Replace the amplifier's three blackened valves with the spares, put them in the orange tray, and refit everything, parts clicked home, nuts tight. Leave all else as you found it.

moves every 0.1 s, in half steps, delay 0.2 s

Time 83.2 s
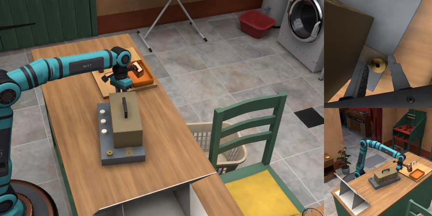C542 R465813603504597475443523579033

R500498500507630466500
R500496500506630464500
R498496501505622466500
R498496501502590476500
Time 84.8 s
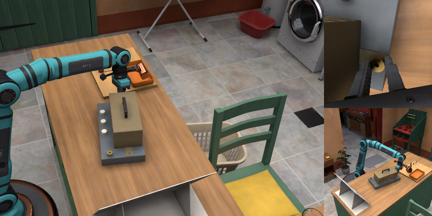C542 R465813603505596474434523572023

R499496496494368536500
R499496496494370536500
R499498498494370536500
R501498497493370534500
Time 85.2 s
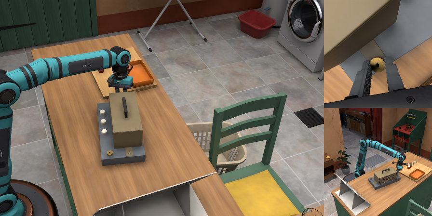C542 R465813603505597475400506503022

R501498497493368534500
R501498497492368537500
R501496496492368537500
R501498497492370537500
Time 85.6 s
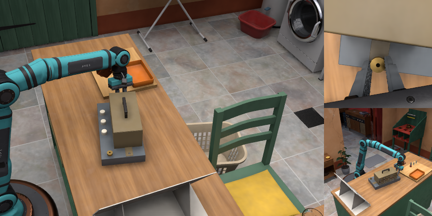C542 R465813603506597475427487433023

R499498498491370535500
R499498498492382530500
R499498498492420520500
R499498498495460510500
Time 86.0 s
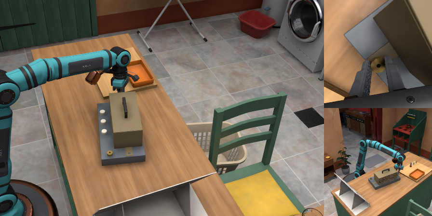C542 R465813603505597475505475403023

hold
hold
hold
R501498497499508498515
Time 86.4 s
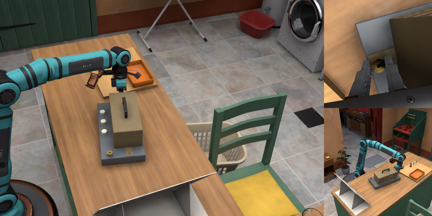C542 R465813603505597475515474405023

R501498497500522494510
R501498496503556484500
R497496497504592475500
R497496497506618468500
R499496498507628466500
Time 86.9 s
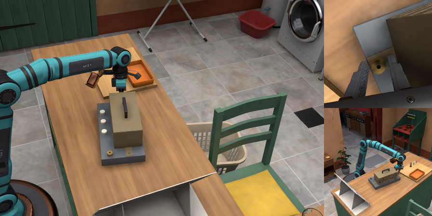C542 R465813603505597474496475403033

R499498498507632466500
R499496498507632466500
R499496498507632466500
R500498500506630464500
